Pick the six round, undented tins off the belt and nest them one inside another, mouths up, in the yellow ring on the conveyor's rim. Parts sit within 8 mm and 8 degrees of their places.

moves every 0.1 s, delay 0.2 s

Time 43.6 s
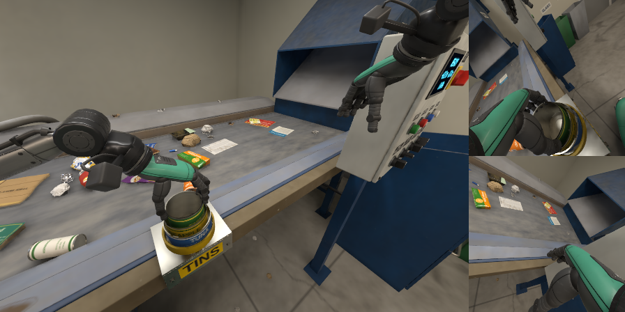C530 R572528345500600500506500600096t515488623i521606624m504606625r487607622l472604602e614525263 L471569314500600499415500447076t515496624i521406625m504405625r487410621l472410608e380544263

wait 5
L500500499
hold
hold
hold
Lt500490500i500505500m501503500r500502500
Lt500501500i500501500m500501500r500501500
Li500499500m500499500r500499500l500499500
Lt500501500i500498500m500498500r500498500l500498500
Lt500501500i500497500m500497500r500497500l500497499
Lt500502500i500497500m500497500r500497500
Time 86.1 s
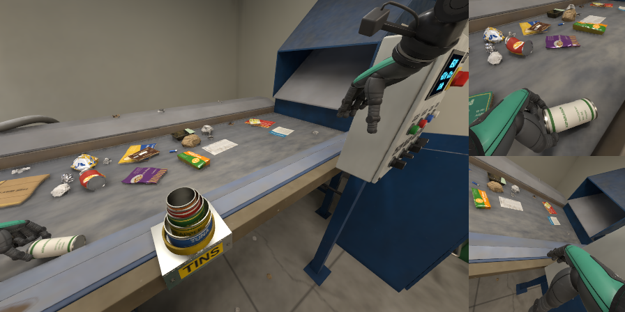C530 R572529345500600500506500600096t515488623i521606624m504606625r487607622l472604602e614526263 L353614319553584490521476405029t515484624i515423625m506456568r490460560l479461554e371546230

L511443502499510506500m500500497l500499498
L520437502499519510500r499499498
L530437502499527514500
L538440501500531517500m500499498l500499499
L543444499502533518500
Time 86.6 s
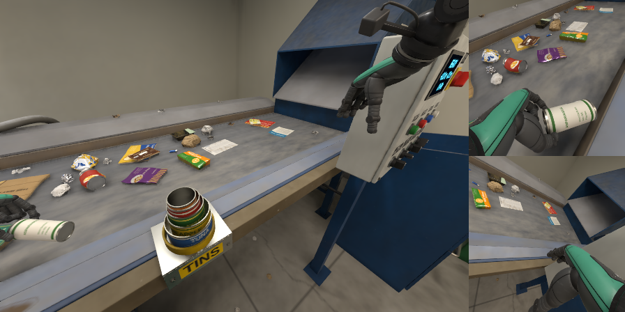C530 R572529345500600500506500600096t515488623i521606624m504606625r487607622l472604602e614526263 L359587319539590480502477403029t515484624i515423625m506456564r490458557l479459552e371545228

L546448497504533518500
L548452497506533517500
L551456497508533516500
L554460496509533515500
L556464496511533513500
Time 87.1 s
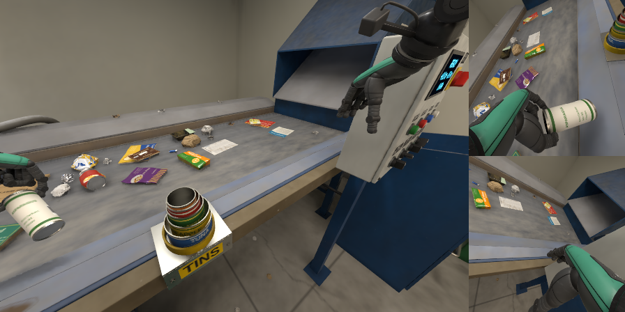C530 R572529345500600500506500600096t515488623i521606624m504606625r487607622l472604602e614526263 L380562318496598478457479412030t515484624i515423625m506455562r490458556l478458551e371542231

L557467496513533512500
L558469496514533510500
L558470495515533508500
L557471494516533506500
L556473494517533505500
